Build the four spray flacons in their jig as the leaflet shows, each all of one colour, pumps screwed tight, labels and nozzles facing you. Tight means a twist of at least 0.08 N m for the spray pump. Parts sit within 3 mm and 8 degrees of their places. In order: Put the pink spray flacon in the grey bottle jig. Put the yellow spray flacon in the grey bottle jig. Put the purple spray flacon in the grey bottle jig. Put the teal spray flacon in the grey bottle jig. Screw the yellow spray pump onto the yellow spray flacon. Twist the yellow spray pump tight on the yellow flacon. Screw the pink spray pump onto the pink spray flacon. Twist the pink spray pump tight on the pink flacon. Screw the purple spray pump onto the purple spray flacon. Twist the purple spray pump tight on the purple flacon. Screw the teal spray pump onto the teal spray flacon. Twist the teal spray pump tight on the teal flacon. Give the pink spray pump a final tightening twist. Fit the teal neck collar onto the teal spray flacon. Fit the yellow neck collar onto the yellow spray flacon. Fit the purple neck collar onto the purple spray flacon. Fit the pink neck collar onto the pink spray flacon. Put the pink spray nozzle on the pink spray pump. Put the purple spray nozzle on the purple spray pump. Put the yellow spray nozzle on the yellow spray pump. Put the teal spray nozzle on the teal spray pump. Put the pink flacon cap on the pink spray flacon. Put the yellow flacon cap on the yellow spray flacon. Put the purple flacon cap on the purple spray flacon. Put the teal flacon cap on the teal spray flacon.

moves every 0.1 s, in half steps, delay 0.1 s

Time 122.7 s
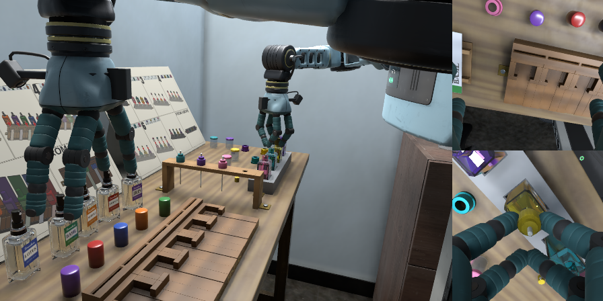C516 R535554474500600501551501414012t519487631i519516631m481505630r481494630e594496522 L464535340501600500513500599112t519566631i519434631m481434631r481566631e526489296

R499500510500568500500
R499500510500566500500
R500500508500558500500
R502500507500546500500
R502500504500528500500
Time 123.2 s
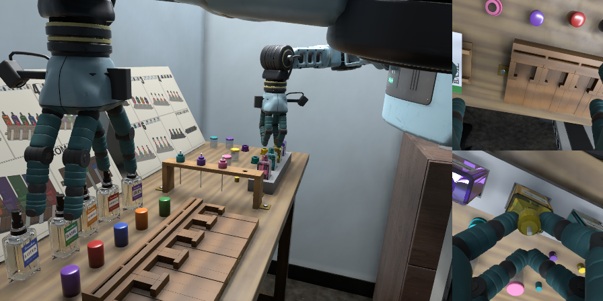C516 R534555476500600501506501400012t519487631i519516631m481505630r481494630e595495522 L464535340501600500513500599112t519566631i519434631m481434631r481566631e526489296

hold
hold
hold
hold
R503500500500516500500
R503500503500530500500
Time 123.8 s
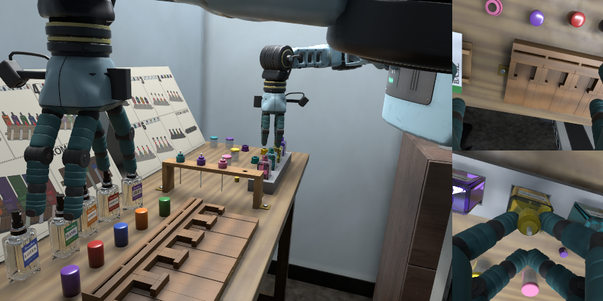C516 R534555476501600501494501400012t519487631i519516631m481505630r481494630e595495522 L464535340501600500513500599112t519566631i519434631m481434631r481566631e526489296

R503500503500528500500
hold
hold
hold
hold
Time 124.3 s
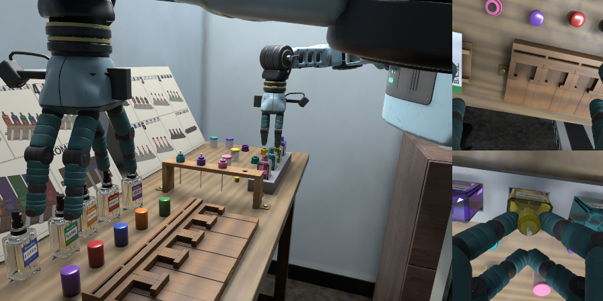C516 R534555477501600500481501402012t519487631i519516631m481505630r481494630e595494522 L464535340501600500513500599112t519566631i519434631m481434631r481566631e526489296

R503500500501508501500
R503500503501518501500
R504500504499530501500
R505500507499538501500
R505500507500544500500
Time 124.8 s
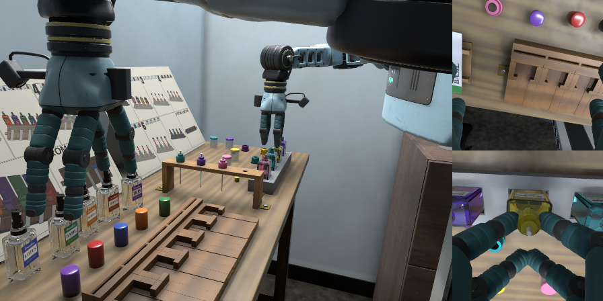C516 R534555477500600500470501405012t519487631i519516631m481505630r481494630e596494522 L464535340501600500513500599112t519566631i519434631m481434631r481566631e526489296

R506500505500544500500
R506500505500538500500
R504500504500530500500
R503500503500520500500
hold
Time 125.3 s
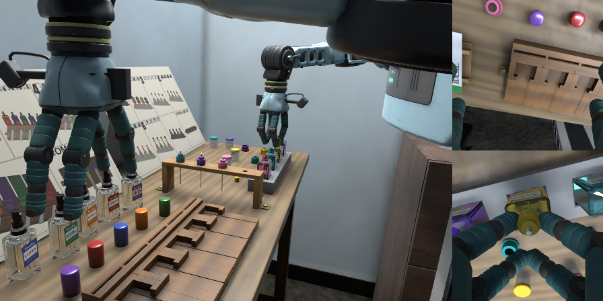C516 R535555478501600500446500416012t519487631i519516631m481505630r481494630e597492522 L464535340501600500513500599112t519566631i519434631m481434631r481566631e526489296

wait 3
Rt500506498i500489496m500492496r500508496
Rt500499500i500499500m500499500r500499500
Rt500498500i500502500m500502500r500498500
Rt500496500i500504500m500504500r500496500
Rt500491500i500509500m500514500r500488500
Ri500509500r500487501
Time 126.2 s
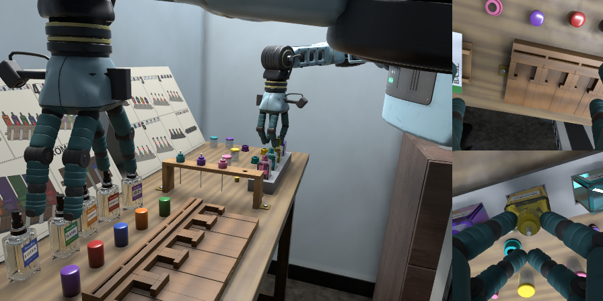C516 R535555479501600500443501418017t519484631i519518631m481507630r481492630e597492522 L464535340501600500513500599112t519566631i519434631m481434631r481566631e526489296

Rt500496500i500505500m500511501
Ri500498500
Ri500497500m500503500r500497500
Rm500502500
hold
